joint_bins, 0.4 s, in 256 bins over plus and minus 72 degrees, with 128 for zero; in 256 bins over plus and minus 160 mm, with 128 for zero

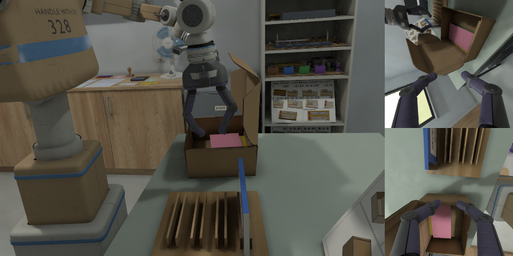R joints 102 13 -112 90 -70 7 -11, 426 -149 935, 7 0 -100, -100 4 -7, 29, tips 0 -23 146, 0 23 147. L joints 71 68 -85 111 -24 10 64, 450 201 1013, 41 -76 -50, -15 49 -86, 48, tips 0 33 146, 0 -32 146. Torso joints 540. Base. Camera 419 -797 1169, -5 94 -33, 100 3 -7

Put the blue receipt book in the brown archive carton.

129 142 122 120 129 134 107 58 128 128 128 128 128 128 128 128 128 128 128 128 128 97 128 128 128 128 128 128 128 128 128 128
